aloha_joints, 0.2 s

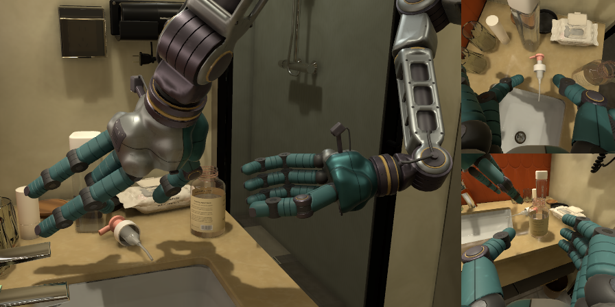R joints 20 86 19 115 150 77 -137, 734 114 82, 88 44 -18, 44 -90 0, 115, tips 0 -73 232, 37 70 235, 0 70 235, -37 70 235. L joints 13 53 -13 87 -112 -23 154, 893 318 117, 53 -32 -79, -53 -85 -1, 74, tips 0 53 232, 37 -164 206, 0 -50 235, -37 -164 206. Torso joints 205. Camera 401 1000 424, 40 -88 -26, -91 -42 2
[0.223, 0.918, -0.224, 1.526, -1.959, -0.405, 2.693, 0.37, 0.000, 0.053, 0.232, 0.037, -0.164, 0.206, 0.000, -0.050, 0.235, -0.037, -0.164, 0.206, 0.357, 1.501, 0.340, 2.001, 2.625, 1.350, -2.392, 0.57, 0.000, -0.073, 0.232, 0.037, 0.070, 0.235, 0.000, 0.070, 0.235, -0.037, 0.070, 0.235, 0.205]

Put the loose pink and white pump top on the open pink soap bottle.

[0.219, 0.965, -0.223, 1.483, -1.949, -0.400, 2.697, 0.33, 0.000, 0.048, 0.232, 0.037, -0.164, 0.206, 0.000, -0.045, 0.235, -0.037, -0.164, 0.206, 0.336, 1.512, 0.350, 1.938, 2.640, 1.308, -2.373, 0.53, 0.000, -0.068, 0.232, 0.037, 0.065, 0.235, 0.000, 0.065, 0.235, -0.037, 0.065, 0.235, 0.205]
